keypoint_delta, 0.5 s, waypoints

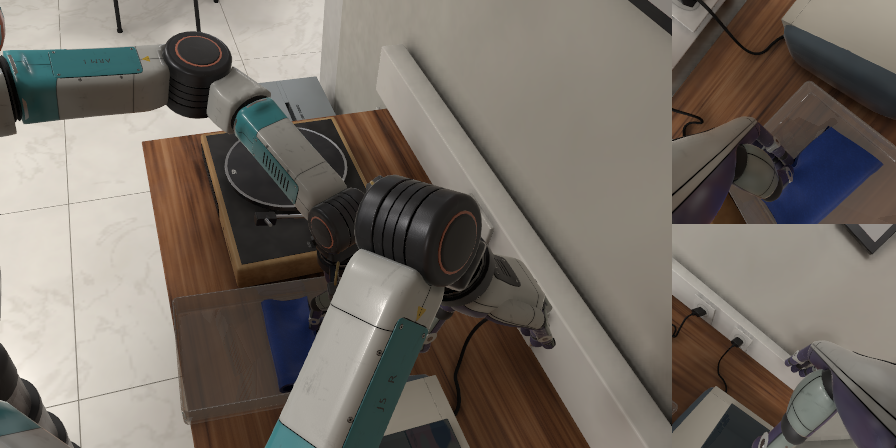R 182 533 368, 0 100 0, 95 0 30, 93, tips 15 -10 122, 21 103 119, 4 105 123, -13 105 119, -28 101 98. L 31 833 571, -57 81 -8, -81 -58 -10, 0, tips 16 -45 119, 21 -58 122, 4 -56 122, -12 -54 120, -28 -56 107. Camera 865, 5 72 69, 100 -7 0

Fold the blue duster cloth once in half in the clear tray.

R500500500 L501501500483488499515511503t499516503i499494501m500492501r500489500l501491501
